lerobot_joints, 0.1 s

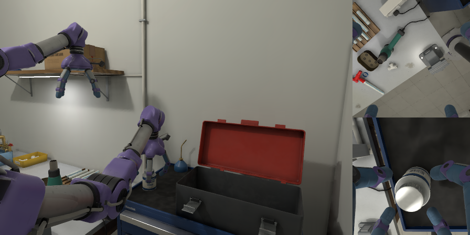R joints 58 -12 58 51 -135 -147, 777 -92 1040, 16 15 -98, -88 -43 -21, 89, tips 0 -54 178, 55 0 179, 0 55 179, -55 0 179. L joints 114 0 4 106 164 -164, 735 258 1389, 0 0 -100, 0 -100 0, 195, tips 0 110 179, 110 0 179, 0 -110 179, -110 0 179. Camera -38 -531 1433, 92 35 -15, 36 -93 1
{"right_j1.pos": 58.1, "right_j2.pos": -12.0, "right_j3.pos": 58.1, "right_j4.pos": 50.7, "right_j5.pos": -134.6, "right_j6.pos": -146.6, "right_grip.pos": 46, "right_thumb_x.pos": 0.0, "right_thumb_y.pos": -54.1, "right_thumb_z.pos": 178.4, "right_index_x.pos": 54.8, "right_index_y.pos": -0.2, "right_index_z.pos": 179.1, "right_middle_x.pos": 0.0, "right_middle_y.pos": 54.7, "right_middle_z.pos": 179.0, "right_ring_x.pos": -55.2, "right_ring_y.pos": -0.2, "right_ring_z.pos": 179.3, "left_j1.pos": 113.8, "left_j2.pos": 0.0, "left_j3.pos": 4.4, "left_j4.pos": 106.0, "left_j5.pos": 163.6, "left_j6.pos": -163.9, "left_grip.pos": 100, "left_thumb_x.pos": 0.0, "left_thumb_y.pos": 109.8, "left_thumb_z.pos": 178.8, "left_index_x.pos": 109.9, "left_index_y.pos": 0.0, "left_index_z.pos": 178.8, "left_middle_x.pos": 0.0, "left_middle_y.pos": -109.9, "left_middle_z.pos": 178.8, "left_ring_x.pos": -109.9, "left_ring_y.pos": 0.0, "left_ring_z.pos": 178.8}

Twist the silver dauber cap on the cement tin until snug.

{"right_j1.pos": 65.8, "right_j2.pos": -12.8, "right_j3.pos": 44.9, "right_j4.pos": 48.6, "right_j5.pos": -135.8, "right_j6.pos": -155.0, "right_grip.pos": 46, "right_thumb_x.pos": 0.0, "right_thumb_y.pos": -54.8, "right_thumb_z.pos": 178.5, "right_index_x.pos": 54.5, "right_index_y.pos": -0.2, "right_index_z.pos": 179.1, "right_middle_x.pos": 0.0, "right_middle_y.pos": 54.5, "right_middle_z.pos": 179.0, "right_ring_x.pos": -55.0, "right_ring_y.pos": -0.2, "right_ring_z.pos": 179.2, "left_j1.pos": 113.8, "left_j2.pos": 0.0, "left_j3.pos": 4.4, "left_j4.pos": 106.1, "left_j5.pos": 163.6, "left_j6.pos": -163.9, "left_grip.pos": 100, "left_thumb_x.pos": 0.0, "left_thumb_y.pos": 109.8, "left_thumb_z.pos": 178.8, "left_index_x.pos": 109.9, "left_index_y.pos": 0.0, "left_index_z.pos": 178.8, "left_middle_x.pos": 0.0, "left_middle_y.pos": -109.9, "left_middle_z.pos": 178.8, "left_ring_x.pos": -109.9, "left_ring_y.pos": 0.0, "left_ring_z.pos": 178.8}
